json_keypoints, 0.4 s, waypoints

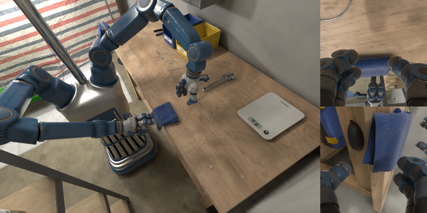R 426 205 1, 20 89 -41, 8 40 91, 65, tips 0 -44 116, 15 43 118, -15 43 117. L 440 422 85, 3 -30 -95, 100 -7 5, 40, tips 0 32 116, 15 -30 117, -15 -30 117. Camera 825 170 642, -58 18 -80, 47 87 -14
{"right": {"points": [401.6, 98.1, 50.7, 422.4, 187.7, -37.2, 429.5, 221.9, 40.1], "thumb": [0.0, -44.3, 116.0], "index": [14.9, 43.0, 117.5], "middle": [-15.2, 43.1, 117.3]}, "left": {"points": [436.8, 457.7, 199.4, 469.7, 419.9, 86.3, 409.8, 423.8, 83.5], "thumb": [0.0, 32.4, 116.0], "index": [15.2, -30.2, 116.9], "middle": [-15.3, -30.3, 117.4]}}

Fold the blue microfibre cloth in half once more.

{"right": {"points": [401.2, 100.4, 47.2, 420.9, 191.9, -40.7, 428.3, 225.9, 44.0], "thumb": [0.0, -50.3, 116.0], "index": [14.9, 49.0, 117.5], "middle": [-15.2, 48.1, 117.3]}, "left": {"points": [436.7, 457.5, 199.4, 469.8, 419.7, 86.3, 409.5, 423.6, 83.5], "thumb": [0.0, 32.2, 116.6], "index": [15.2, -30.1, 116.9], "middle": [-15.3, -30.1, 117.7]}}
